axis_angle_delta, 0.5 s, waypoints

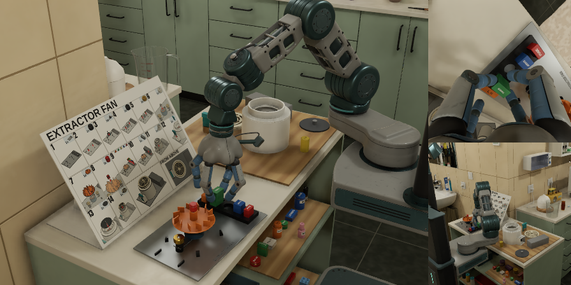R 404 323 52, 1 9 -100, 8 99 9, 29, tips 0 -20 157, 33 0 158, 0 28 161, -62 0 157. Base. Camera -175 1287 797, 46 -75 -47, -86 -51 -1

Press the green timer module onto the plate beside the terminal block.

position: 0.0 0.0 0.5; gripper: 1.5; thumb: 0.0 0.6 -0.2; index: 0.0 0.0 0.0; middle: 0.0 -0.8 -0.2; ring: 0.0 0.0 0.0
base: 0.0 0.0 0.0
